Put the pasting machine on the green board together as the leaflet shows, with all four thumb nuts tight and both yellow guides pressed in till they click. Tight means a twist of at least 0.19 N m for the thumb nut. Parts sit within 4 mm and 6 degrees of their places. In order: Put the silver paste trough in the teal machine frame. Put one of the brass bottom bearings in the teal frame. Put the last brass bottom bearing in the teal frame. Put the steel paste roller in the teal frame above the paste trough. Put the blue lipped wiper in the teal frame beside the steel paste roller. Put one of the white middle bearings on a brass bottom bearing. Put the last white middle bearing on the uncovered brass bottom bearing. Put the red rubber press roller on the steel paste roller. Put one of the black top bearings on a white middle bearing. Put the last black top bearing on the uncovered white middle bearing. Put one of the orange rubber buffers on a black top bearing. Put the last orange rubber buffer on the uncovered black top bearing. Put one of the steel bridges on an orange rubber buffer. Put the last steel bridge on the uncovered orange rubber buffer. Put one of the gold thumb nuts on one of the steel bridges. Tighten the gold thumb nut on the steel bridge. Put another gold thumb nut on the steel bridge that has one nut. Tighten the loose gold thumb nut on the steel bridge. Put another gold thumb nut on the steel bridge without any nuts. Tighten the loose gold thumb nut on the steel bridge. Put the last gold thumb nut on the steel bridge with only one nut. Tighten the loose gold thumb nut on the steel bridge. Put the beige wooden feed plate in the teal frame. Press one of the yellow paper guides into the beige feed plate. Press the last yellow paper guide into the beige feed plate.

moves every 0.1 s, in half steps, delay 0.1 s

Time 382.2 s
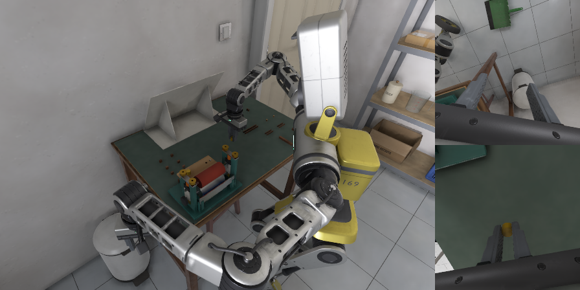C540 R519679474500600501432500574016e565609528 L455668342500600500401500485066e516615302

R432476402e405472424
R434476405500498500500e414478419
R441478413e430484422
R448482424e445492432
R454484435e458494441
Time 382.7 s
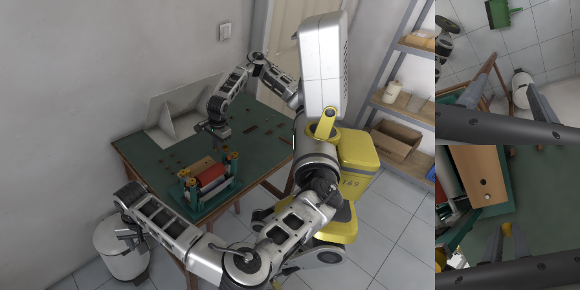C540 R502673448501600501432500573016e540603507 L455669342500600500401500485066e516615302

R461490446e467496448
R472502461
R481510474
R489508487
R496504496
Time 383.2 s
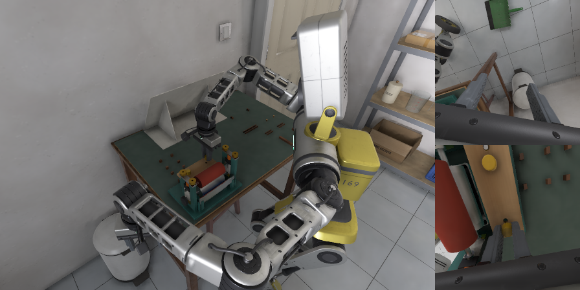C540 R493671436501600501432500573016e531603494 L455669342500600500401500485066e516615302

hold
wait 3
R500498500
hold
hold
hold
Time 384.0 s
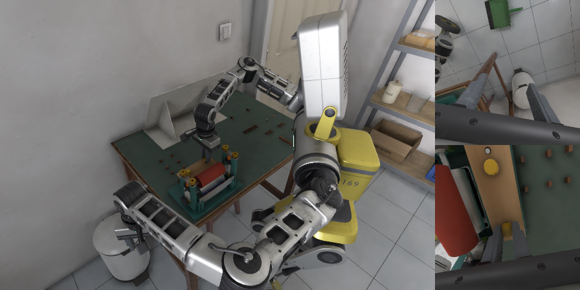C540 R493672434500600501432500573016e531603494 L455668342500600500401500485066e516615302

R502506500
R504512500
R502514500498500502500
R500510500
R500506500
hold
